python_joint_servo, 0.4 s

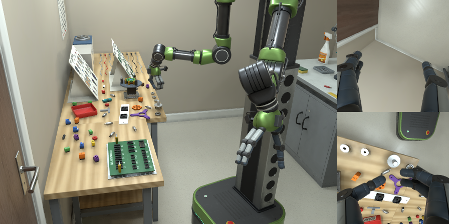R joints 31 -9 104 -24 -76 -126, 363 -421 922, -2 16 -99, -12 98 16, 27, tips 0 -23 129, 12 22 131, -12 22 131. L joints 41 37 76 -30 -114 -46, 532 686 1136, 33 34 -88, -94 6 -33, 126, tips 0 75 145, 12 -74 147, -12 -74 147. Torso joints 795. Base. Camera 1101 1258 1654, -40 -81 -43, -90 44 1
right.servo_j([0.544, -0.156, 1.817, -0.425, -1.328, -2.202])
right.gripper.move(0.027)
right.move_thumb(0.000, -0.023, 0.129)
right.move_index(0.012, 0.022, 0.131)
right.move_middle(-0.012, 0.022, 0.131)
left.servo_j([0.715, 0.640, 1.331, -0.524, -1.986, -0.803])
left.gripper.move(0.126)
left.move_thumb(0.000, 0.075, 0.145)
left.move_index(0.012, -0.074, 0.147)
left.move_middle(-0.012, -0.074, 0.147)
torso.move(0.795)
base.move(0.000, 0.000, 0.000)

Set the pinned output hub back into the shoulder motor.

right.servo_j([0.515, -0.189, 1.745, -0.417, -1.219, -2.178])
right.move_index(0.012, 0.022, 0.130)
right.move_middle(-0.012, 0.022, 0.130)
